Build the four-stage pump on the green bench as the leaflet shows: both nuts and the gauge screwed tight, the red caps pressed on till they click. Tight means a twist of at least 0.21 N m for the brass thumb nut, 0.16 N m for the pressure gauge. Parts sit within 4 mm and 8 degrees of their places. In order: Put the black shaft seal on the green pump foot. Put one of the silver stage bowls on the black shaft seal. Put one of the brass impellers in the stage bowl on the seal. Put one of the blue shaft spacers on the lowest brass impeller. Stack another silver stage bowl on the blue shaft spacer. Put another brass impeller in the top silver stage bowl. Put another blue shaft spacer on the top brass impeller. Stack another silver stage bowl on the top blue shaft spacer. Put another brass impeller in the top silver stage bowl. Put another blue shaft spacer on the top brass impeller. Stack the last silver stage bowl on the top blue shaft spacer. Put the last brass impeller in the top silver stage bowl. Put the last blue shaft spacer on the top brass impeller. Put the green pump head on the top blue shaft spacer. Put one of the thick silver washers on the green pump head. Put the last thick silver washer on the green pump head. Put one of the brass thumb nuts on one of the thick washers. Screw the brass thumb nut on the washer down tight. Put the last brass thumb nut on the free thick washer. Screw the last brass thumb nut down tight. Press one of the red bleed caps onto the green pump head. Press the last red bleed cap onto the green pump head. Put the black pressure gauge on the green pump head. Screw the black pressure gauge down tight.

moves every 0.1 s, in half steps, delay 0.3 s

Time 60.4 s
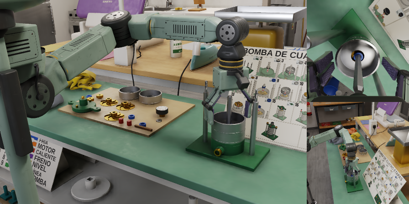C521 R553594463500600500597500523106e474537508

R493394504500500500460
R471422528500504500460
R448450556500508500460
R429478576501512502460
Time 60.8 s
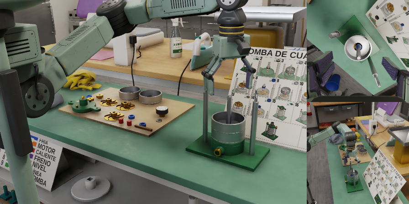C521 R552572464500600500597500523106e473528504

R423498579501512502460
R421508583500512500460
R422514584498512501467e411514547
R425518582500512503500
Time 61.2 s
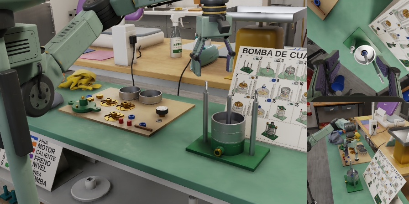C521 R543562473501600500598499518084e463523509

R426524579500512503500
R424530580501512502500
R425534582501512502500
R426532579498512501500
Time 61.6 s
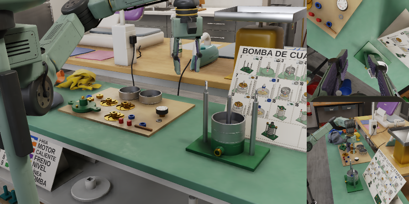C521 R524565493501600500600499508043e443526520

R424530577498512501500
R426532579501512502500e416528510
R427534580501512502500e412506497
R424538583501512502500e413506492
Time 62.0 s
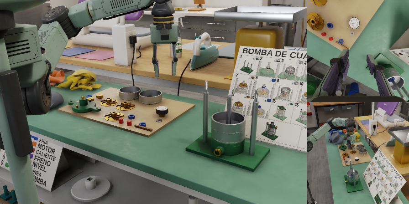C521 R508572510501600499600499499042e424534526

R424538580501512502500e422522494
R427536580500512500500e431530494
R431534579500512500500e436504485
R429536576501512502500e439502482
